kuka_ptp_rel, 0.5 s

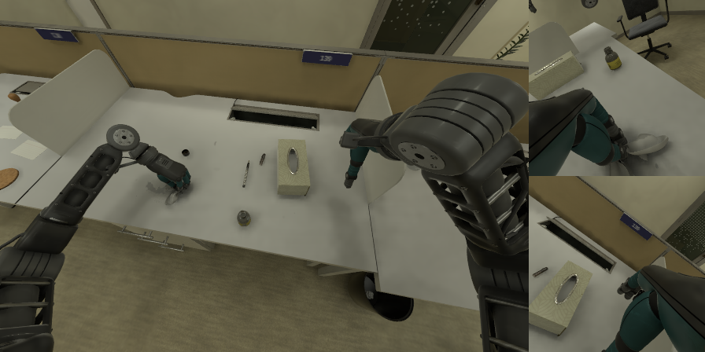R joints 71 33 -43 119 52 -115 58, 495 -129 1001, 0 0 -100, 100 0 0, 96, tips 15 -12 123, 21 106 124, 4 106 125, -13 107 122. L joints 29 58 -22 92 100 -97 -67, 458 355 766, -14 0 -99, 0 100 0, 0, tips 14 -37 125, 21 -50 126, 4 -47 125, -12 -47 122. Torso joints 170. Base. Head 10 58. Camera 228 12 1320, 52 9 -85, 18 -98 0

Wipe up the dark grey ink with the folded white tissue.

L: PTP_REL {A1 -0.17, A2 -0.10, A3 -0.03, A4 0.78, A5 -0.05, A6 0.30, A7 0.69}
L: SET_thumb({thumb_x 0.1, thumb_y -1.4, thumb_z -0.1})
L: SET_index({index_x -0.3, index_y 1.0, index_z -0.6})
L: SET_middle({middle_x 0.7, middle_y 1.1, middle_z -0.1})
